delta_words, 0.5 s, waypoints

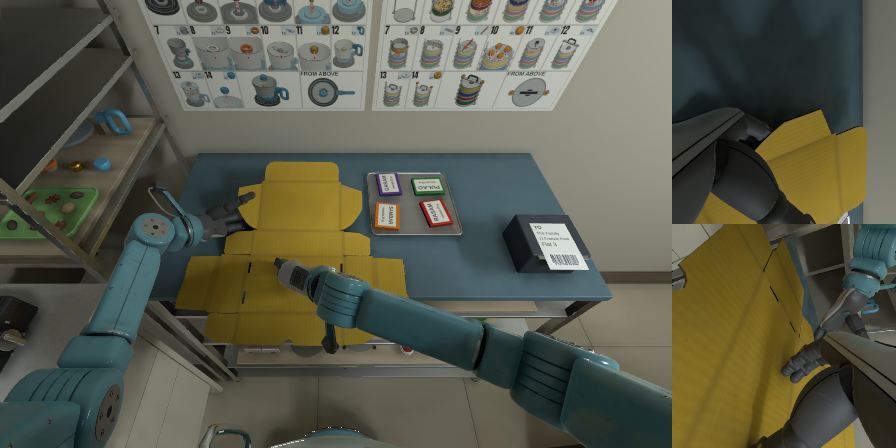R -60 603 328, 16 84 51, -93 -5 38, 80, tips 13 -2 124, 20 93 125, 4 95 125. L -191 546 478, 85 -3 52, 17 -93 -33, 96, tips 15 12 123, 21 -107 124, 4 -106 126. Base. Head 0 52. Camera 622, 0 79 62, 100 0 0

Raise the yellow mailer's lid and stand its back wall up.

R right 3 down 8 tipnear 1 close 1t503502500i502502500m500499500 L right 2 up 13 near 6 tipaway 3 cw 5t500500500i501503501m500501500 B499500500 E501500
